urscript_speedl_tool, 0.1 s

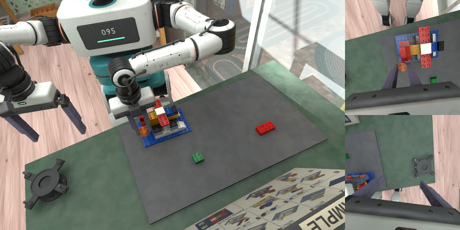R -379 482 356, 0 100 0, -99 0 -13, 128. L -168 613 444, 1 100 1, 94 -1 34, 30. Base. Camera 718, -8 77 63, 99 10 0

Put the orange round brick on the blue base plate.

speedl(in_tool([0.000, 0.000, 0.000, 0.00, 0.00, 0.00]), a=5) # right
rq_move(0) # right
speedl(in_tool([0.006, 0.002, 0.176, 0.00, 0.00, 0.00]), a=5) # left
rq_move(215) # left
set_base([0.000, 0.000, 0.00])
